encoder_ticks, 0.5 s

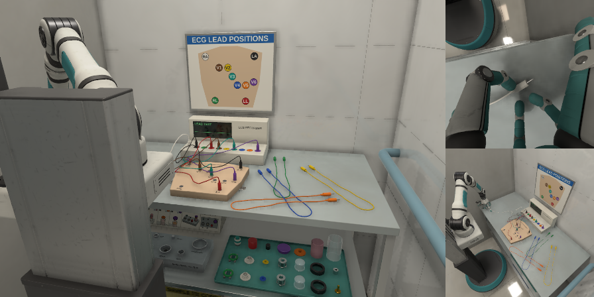R joints -54 49 95 0 37 30, 394 454 18, -1 -1 -100, 92 40 -1, 33, tips 0 -24 132, 113 -37 129, 15 20 133, -15 20 133, -112 -36 129. Torso joints 753. Base. Camera -583 -429 570, 91 22 -35, 23 -97 -3
1439,2603,3126,2050,2466,2385,33,0,-24,132,113,-37,129,15,20,133,-15,20,133,-112,-36,129,753,0,0,2048

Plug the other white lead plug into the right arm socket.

1438,2622,3124,2050,2443,2385,26,0,-21,132,113,-37,130,12,17,132,-12,17,132,-112,-37,129,753,0,0,2048
